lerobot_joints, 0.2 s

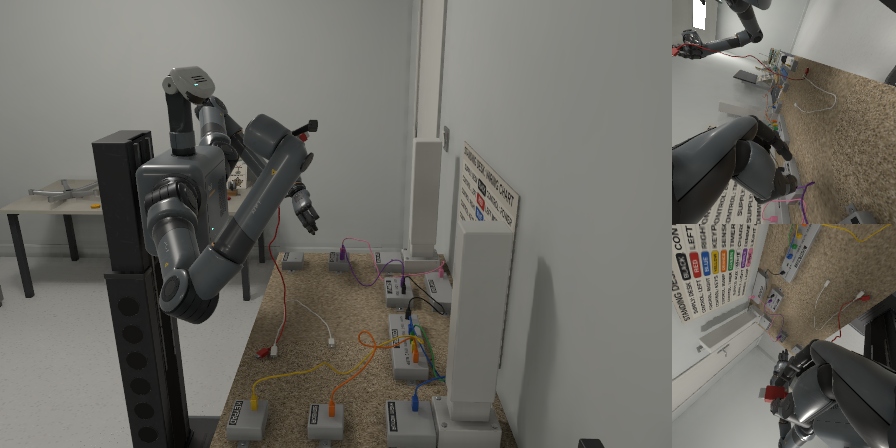R joints 24 62 22 116 -50 88 -37, 372 -165 569, 5 97 24, 13 24 -96, 7, tips 17 29 124, 25 59 125, 6 45 64, -14 43 56. L joints 58 130 -110 134 2 34 10, 371 320 179, 55 -11 -83, -3 99 -15, 10, tips 17 -28 124, 25 -65 125, 6 -44 75, -13 -40 66. Torso joints 645. Base. Camera 497 -1399 808, -3 94 -34, 100 3 0
{"right_j1.pos": 23.8, "right_j2.pos": 61.5, "right_j3.pos": 22.5, "right_j4.pos": 115.9, "right_j5.pos": -50.2, "right_j6.pos": 87.8, "right_j7.pos": -36.8, "right_grip.pos": 7, "right_thumb_x.pos": 16.6, "right_thumb_y.pos": 28.8, "right_thumb_z.pos": 123.8, "right_index_x.pos": 24.6, "right_index_y.pos": 59.2, "right_index_z.pos": 125.1, "right_middle_x.pos": 5.6, "right_middle_y.pos": 45.0, "right_middle_z.pos": 63.6, "right_ring_x.pos": -13.5, "right_ring_y.pos": 42.5, "right_ring_z.pos": 56.3, "left_j1.pos": 58.5, "left_j2.pos": 130.0, "left_j3.pos": -110.0, "left_j4.pos": 134.1, "left_j5.pos": 2.3, "left_j6.pos": 33.8, "left_j7.pos": 10.0, "left_grip.pos": 10, "left_thumb_x.pos": 16.5, "left_thumb_y.pos": -28.4, "left_thumb_z.pos": 123.6, "left_index_x.pos": 25.1, "left_index_y.pos": -64.8, "left_index_z.pos": 125.1, "left_middle_x.pos": 5.6, "left_middle_y.pos": -44.1, "left_middle_z.pos": 74.8, "left_ring_x.pos": -13.1, "left_ring_y.pos": -40.2, "left_ring_z.pos": 66.3, "t1.pos": 644.6, "forward.pos": 0.0, "left.pos": 0.0, "turn_left.pos": 0.0}

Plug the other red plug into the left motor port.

{"right_j1.pos": 27.0, "right_j2.pos": 63.0, "right_j3.pos": 20.0, "right_j4.pos": 112.6, "right_j5.pos": -49.7, "right_j6.pos": 87.7, "right_j7.pos": -37.5, "right_grip.pos": 0, "right_thumb_x.pos": 19.4, "right_thumb_y.pos": 39.2, "right_thumb_z.pos": 121.4, "right_index_x.pos": 23.6, "right_index_y.pos": 49.2, "right_index_z.pos": 122.0, "right_middle_x.pos": 5.6, "right_middle_y.pos": 45.0, "right_middle_z.pos": 63.5, "right_ring_x.pos": -13.4, "right_ring_y.pos": 42.4, "right_ring_z.pos": 56.4, "left_j1.pos": 58.5, "left_j2.pos": 129.9, "left_j3.pos": -110.0, "left_j4.pos": 134.1, "left_j5.pos": 2.3, "left_j6.pos": 33.8, "left_j7.pos": 10.1, "left_grip.pos": 10, "left_thumb_x.pos": 16.8, "left_thumb_y.pos": -28.7, "left_thumb_z.pos": 122.9, "left_index_x.pos": 25.0, "left_index_y.pos": -65.1, "left_index_z.pos": 125.2, "left_middle_x.pos": 5.6, "left_middle_y.pos": -44.0, "left_middle_z.pos": 74.2, "left_ring_x.pos": -13.3, "left_ring_y.pos": -40.4, "left_ring_z.pos": 65.7, "t1.pos": 644.6, "forward.pos": 0.0, "left.pos": 0.0, "turn_left.pos": 0.0}
